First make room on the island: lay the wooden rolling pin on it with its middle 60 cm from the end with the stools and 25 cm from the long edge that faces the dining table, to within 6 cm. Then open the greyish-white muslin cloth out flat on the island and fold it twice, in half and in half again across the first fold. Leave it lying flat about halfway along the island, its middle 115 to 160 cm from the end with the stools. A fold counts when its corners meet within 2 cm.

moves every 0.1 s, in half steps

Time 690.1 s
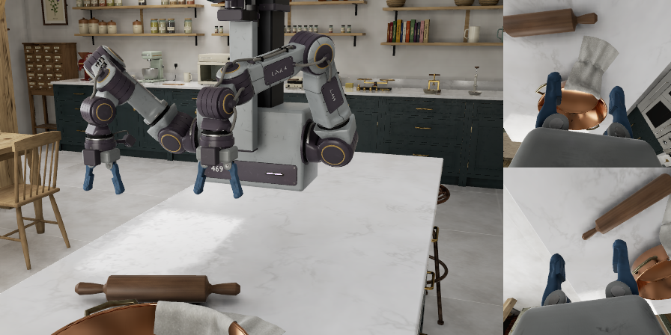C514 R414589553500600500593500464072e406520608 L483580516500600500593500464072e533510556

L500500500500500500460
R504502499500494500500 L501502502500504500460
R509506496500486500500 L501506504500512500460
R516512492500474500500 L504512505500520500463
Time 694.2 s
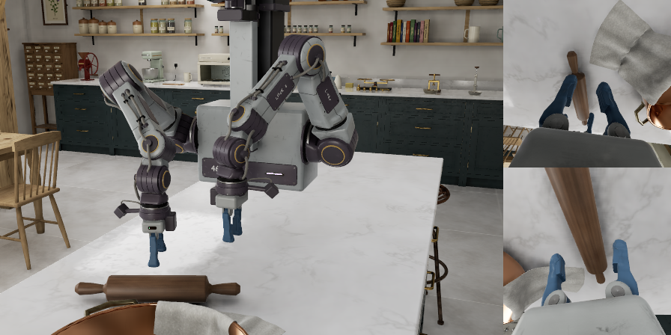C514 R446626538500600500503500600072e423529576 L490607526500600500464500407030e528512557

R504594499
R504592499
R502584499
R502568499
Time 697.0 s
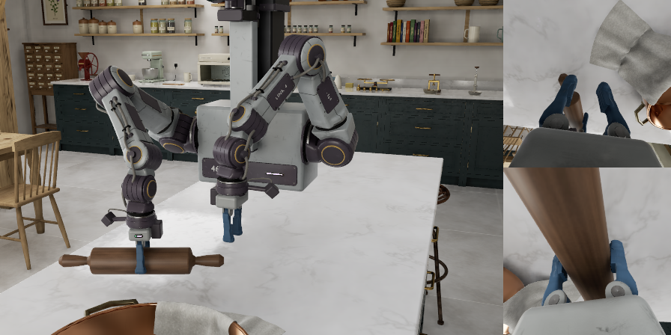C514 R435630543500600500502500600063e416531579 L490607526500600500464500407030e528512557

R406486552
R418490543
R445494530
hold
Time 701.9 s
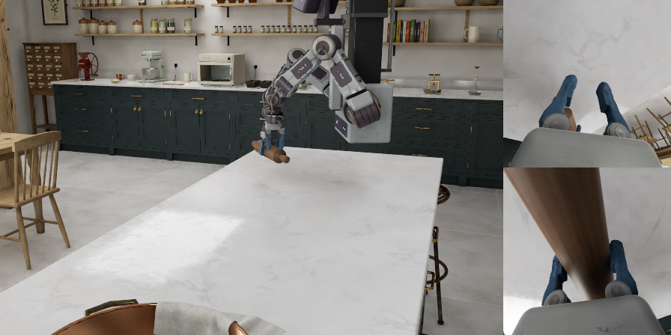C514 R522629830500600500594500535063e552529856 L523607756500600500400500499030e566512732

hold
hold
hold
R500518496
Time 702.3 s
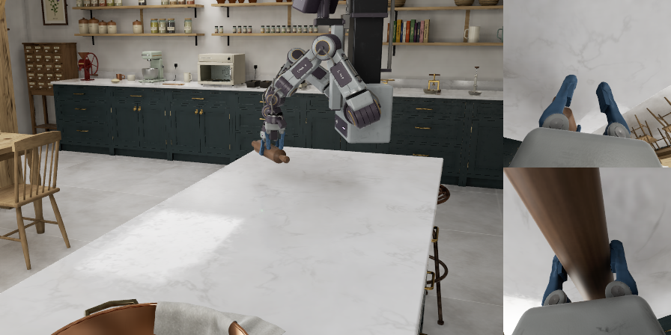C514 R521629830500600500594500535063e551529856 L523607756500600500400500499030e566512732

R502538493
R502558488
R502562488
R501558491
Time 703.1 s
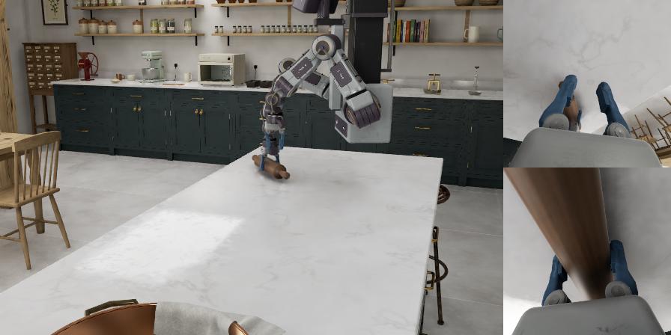C514 R522646827500600500594500535063e543540852 L523607756500600500400500499030e566512732

hold
hold
hold
R500500500500500500510
hold
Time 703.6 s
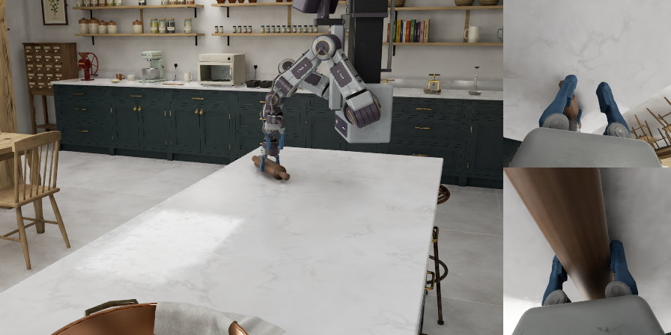C514 R522646827500600500594500535064e542540852 L523607756500600500400500499030e566512732

hold
hold
hold
R500486500 L500508506
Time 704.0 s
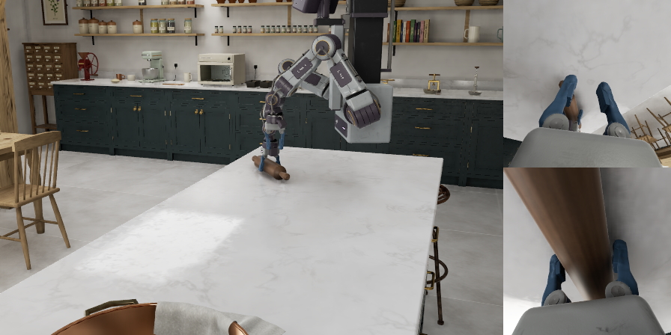C514 R522646827500600500594500535072e542540852 L523607756500600500400500499030e566512732

R500470500 L501518513e486510501
R500448500 L502530523e474518504
R500432500 L504540531e467524509
R500412500 L504550537e458532512
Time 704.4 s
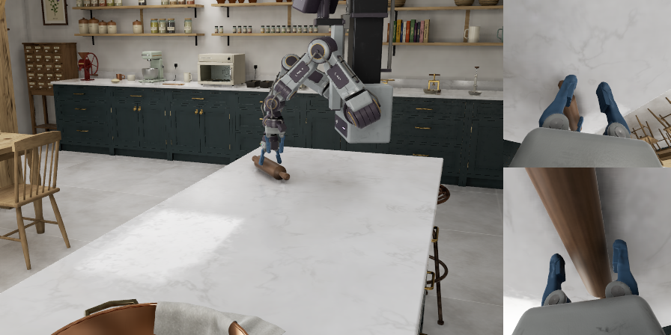C514 R522638827500600500594500535072e545535853 L524612760500600500400500499030e563514732

R501400502 L504558543e456540519
R501398502 L505560545e460542524
R500408500 L503554542e466540524
R500438500 L503536529e476528516
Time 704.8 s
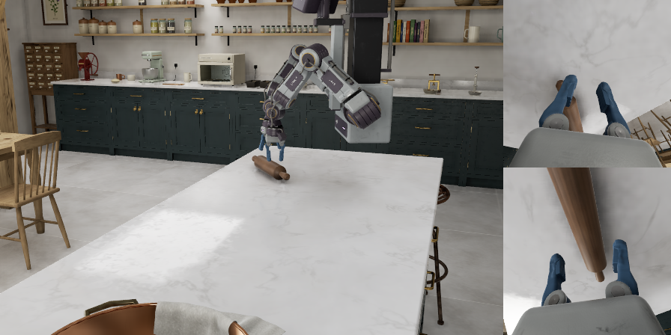C514 R522621827500600500594501535072e554525854 L524622767500600500400500499030e556521736

L501518514e487514505
R500490500
hold
hold
hold
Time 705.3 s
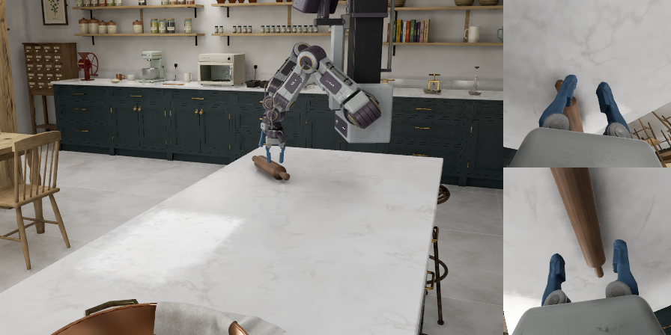C514 R522619827500600500594500535072e556523855 L524623768500600500400500499030e554523737

B501501501
B504503503
B508507507
B513511511
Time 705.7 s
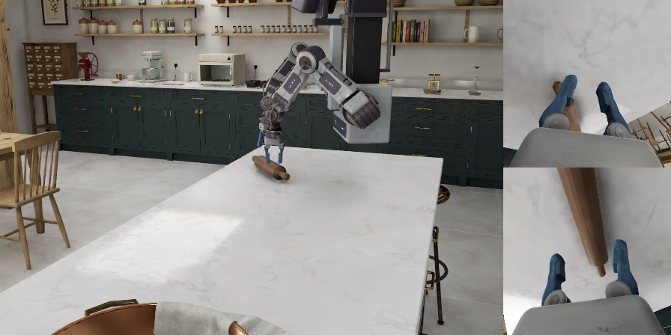C514 R519619825500600500593500536072e554523853 L522623765500600500400500498030e553523735

B517515516
B521518519
B525521523
B530525526
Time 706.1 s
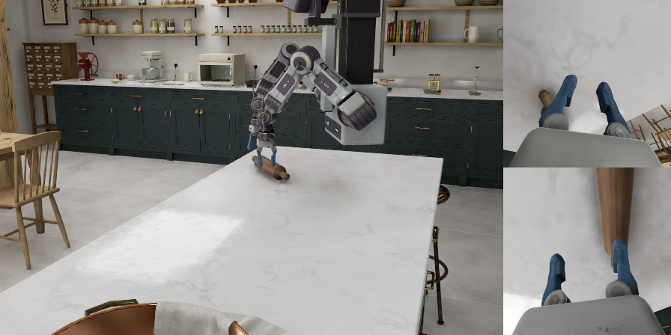C514 R507619811500600500591500542072e542523843 L514623752500600500400500492030e547523725

B533529530
B537532533
B540535536
B543537539
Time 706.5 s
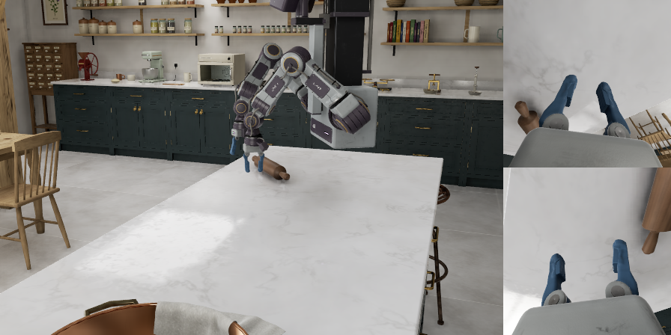C514 R489619787500600500586500550072e521523823 L501623729500600500402500482030e538523706

B545540541
B548543544
B550545546
B552547548
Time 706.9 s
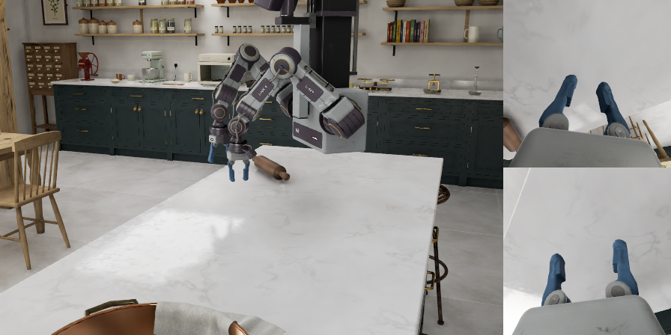C514 R468619753500600500579500561072e497523794 L488623697500600500405500470030e527523680

B554549550
B556550551
B557551552
B557552553
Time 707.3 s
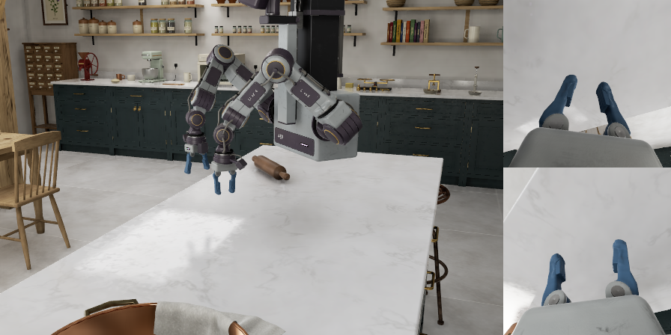C514 R451619712500600500570500572072e473523756 L478623659500600500410500456030e520523648

B558553554
B558553554
B558553553
B558552553
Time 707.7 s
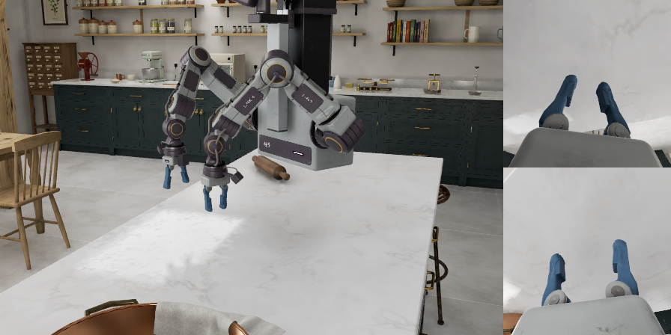C514 R439619665500600500558500582072e454523713 L475623618500600500418500443030e517523613

B557551552
B556550552
B554549550
B553548549
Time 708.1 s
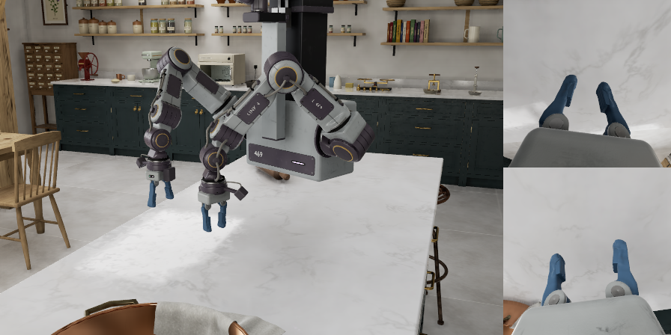C514 R435619620500600500545500589072e443523669 L477623578500600500427500432030e519523580

B551546547
B549544545
B546541542
B544538540
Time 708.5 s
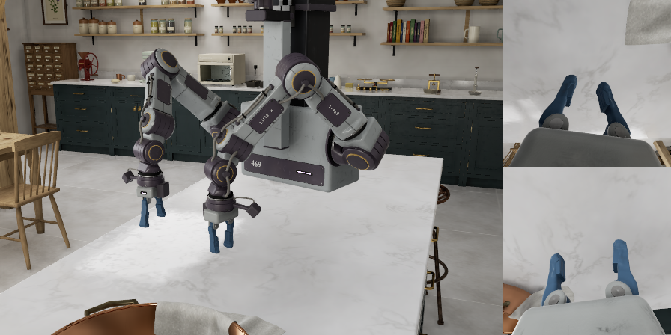C514 R436619581500600500533500594072e438523629 L483623545500600500436500423030e526523551

B541536537
B538533534
B534530531
B530526527
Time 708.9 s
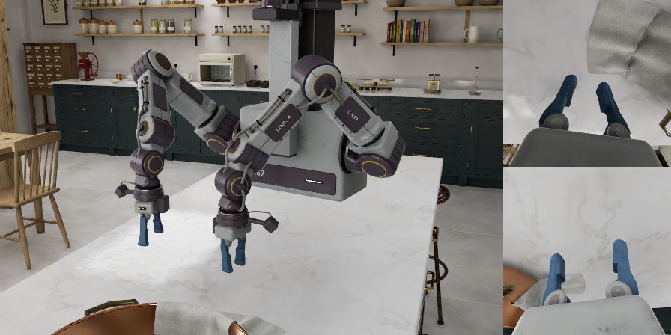C514 R441619552500600500524500597072e438523599 L491623520500600500444500417030e533523530

B526523524
B522519520
B518515517
B514512513
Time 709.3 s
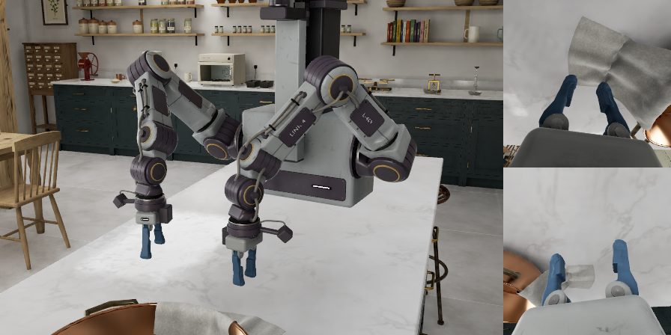C514 R444619535500600500519500598072e439523580 L497623506500600500449500414030e538523517

B510508509
B506504504
hold
hold
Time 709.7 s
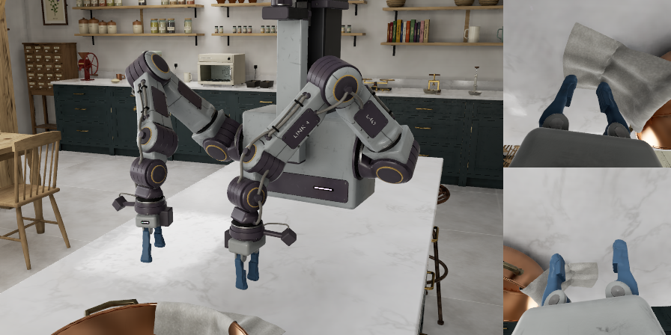C514 R445619532500600500518500598072e440523575 L498623504500600500450500414030e540523514

hold
hold
hold
L495526504e491520482
L492554507e482544464
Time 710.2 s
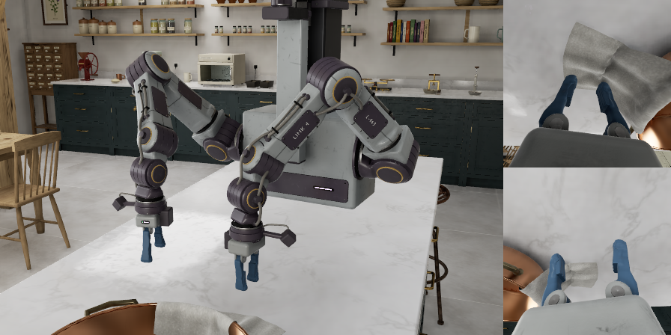C514 R445619532500600500518500598072e439523576 L497625504500600500450500414030e539523513

L488584513e469570454
L488598513500498500500e466584451
L490598513e469590454
L493590509e475584463
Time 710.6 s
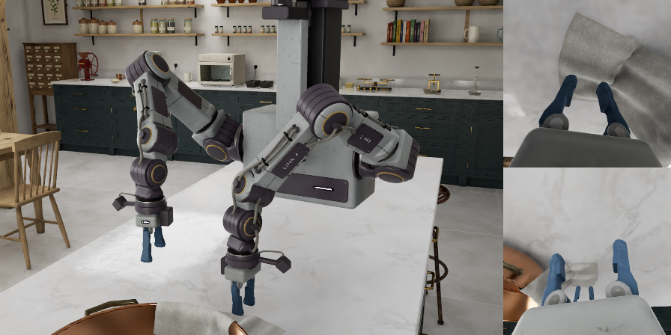C514 R445619532500600500518500598072e439523575 L495640506501600501450501413030e534536505

L496572506e486570469
L497554503e491556478
L498532501
L500516500
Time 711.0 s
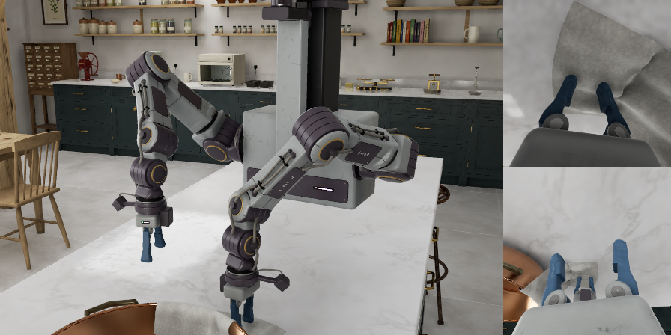C514 R445619532500600500518500598072e440523576 L495649506500600500450500413030e532546501

hold
hold
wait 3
L500502500
L500504500
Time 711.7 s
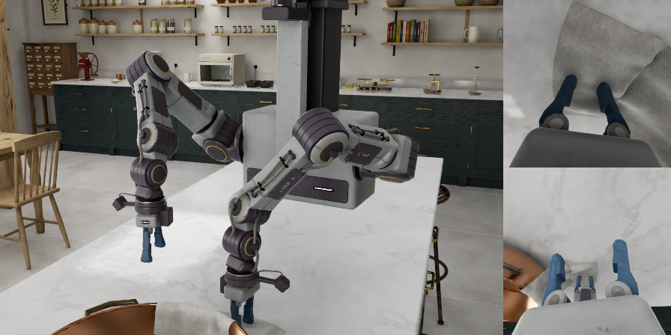C514 R445619532500600500518500598072e440523576 L495649506500600500450500413030e532547501

L500506500
L500506500
L500508500
hold
L500506500
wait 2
B499500500
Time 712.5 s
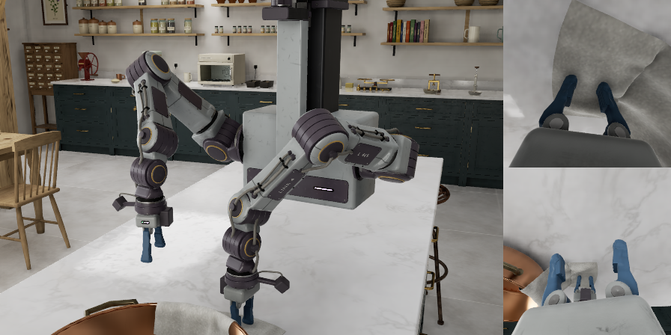C514 R445619532500600500518500598072e439523576 L495650506500600500451500413030e532547501

B494500500
B485500500
B474500500
B465500500
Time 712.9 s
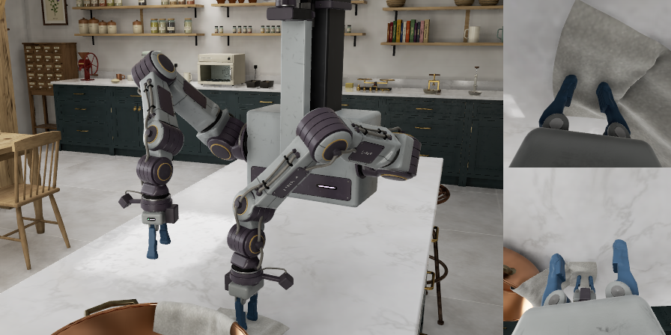C514 R449619538500600500518500598072e442523580 L498650512500600500451500413030e535547506

B456499500
B449499500
B442500501
B436500501
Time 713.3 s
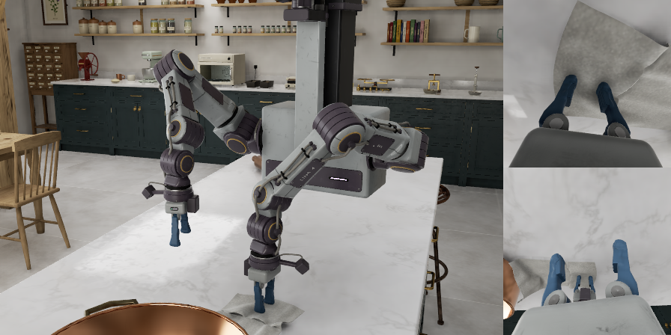C514 R459619556500600500518500598072e452523598 L509650531500600500451500413030e545547523

B431500500
B428500500
B427500500
B427499501
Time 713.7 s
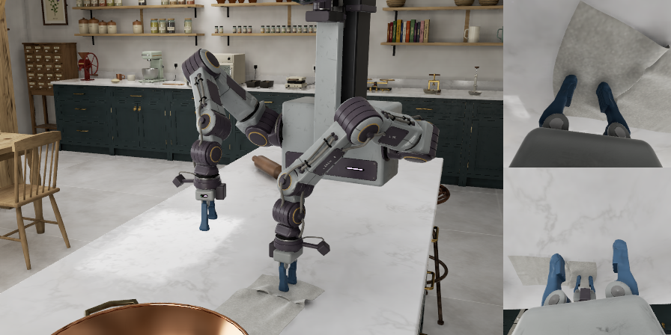C514 R474619582500600500517500598072e467523623 L524650557500600500451500413030e559547548

B428499500
B430499500
B434500500
B439500501
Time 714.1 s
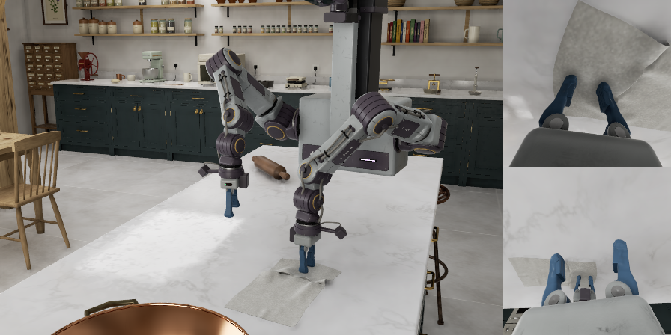C514 R488619607500600500517500598072e481523648 L538650582500600500451500413030e573547574

B446500501
B453500500
B461500500
B470500500
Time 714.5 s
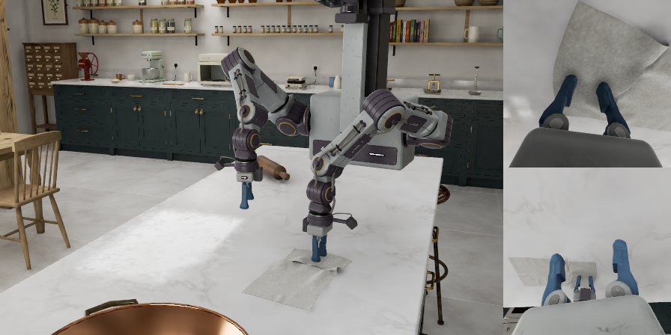C514 R498619623500600500517500598072e491523666 L547650598500600500451500413030e584547591

B479500500
B489500500
hold
hold
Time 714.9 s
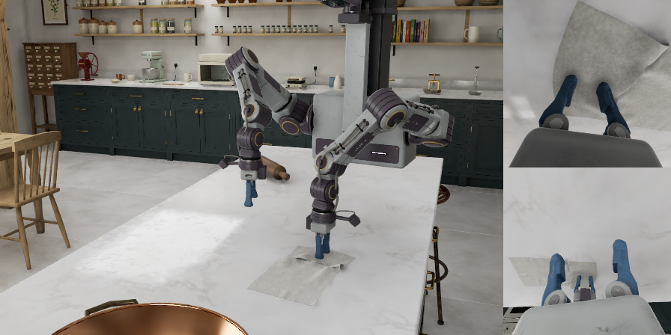C514 R500619627500600500517500598072e494523671 L549650601500600500451500413030e587547596

hold
hold
R501500497500500500460 L500496500
R507504484500500500460 L499480498
R515510466500500500460 L499460496
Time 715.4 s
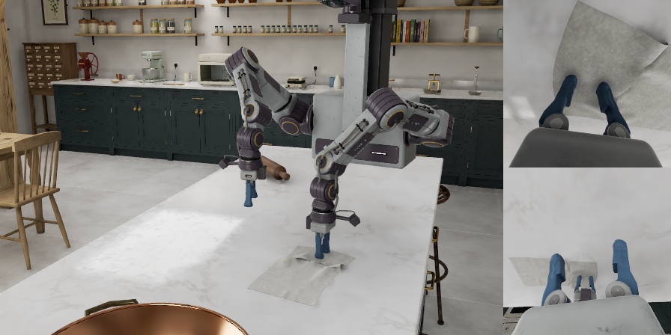C514 R500619626500600500517500598071e494523670 L549649601500600500451500413030e587547596

R525516443 L498440484
R533520425500502500460 L499432470500500500492
R537522414499510498465 L501438448501500502500
R541524407498522494500 L504450428504500505500
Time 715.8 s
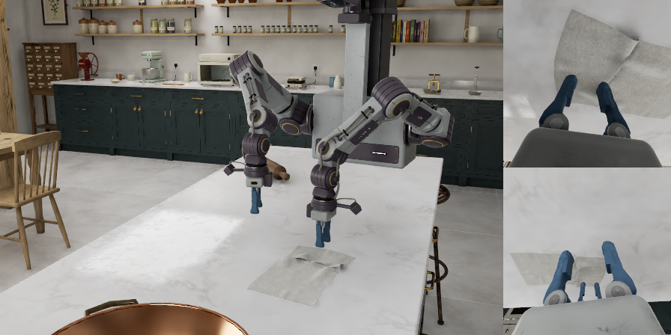C514 R504622615500600501519499598039e498526659 L549639597500600500451500413030e591539596

R543526401495530493500 L506462405505500507500
R545528396494534491500 L507470392505500507500
R545528396494532491500 L509474387503500507500
R545526401497530493500 L511478391503500507500
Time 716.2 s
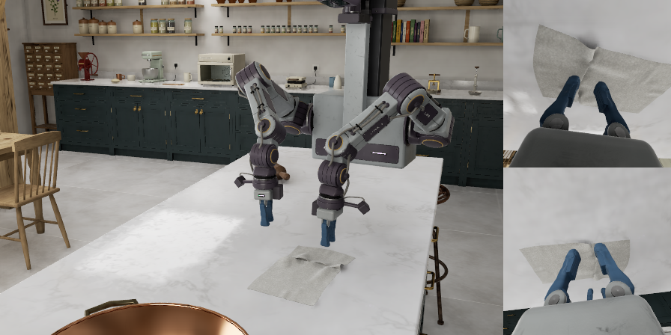C514 R511626599505600498535500593022e503534647 L550633581496600503451500413022e597538592

R538524412497528493500 L510480404503500507500
R534520427496524495500 L507484420
R520512451497516497500 L505490447
R510506477
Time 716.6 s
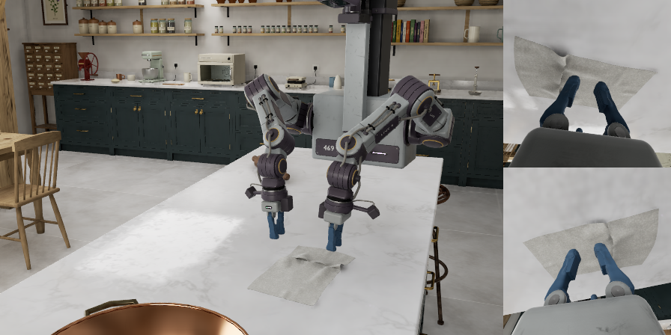C514 R517630586507600497548499588022e509542639 L551630567493600504451500413022e600539588

hold
hold
hold
R502522495 L493522503
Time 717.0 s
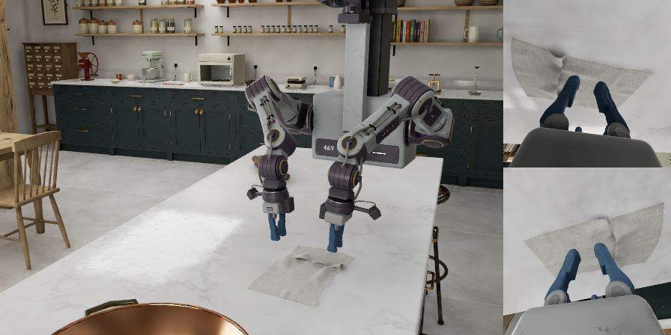C514 R518630585508600496549500587022e509542639 L552630566493600504451500413022e600539588

R507544491 L483544507501498502500
R510568487 L478568509
R510576487498500501500 L478576509
R507576491 L483576507
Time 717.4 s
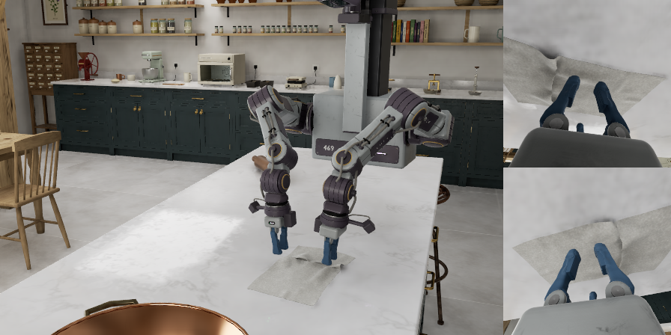C514 R519641583508600496549500587022e511549635 L548641567492600505451500413022e596546587

R505568496 L491568506
R502554499 L497554503
R500540500 L498540501
R500524500 L498524501
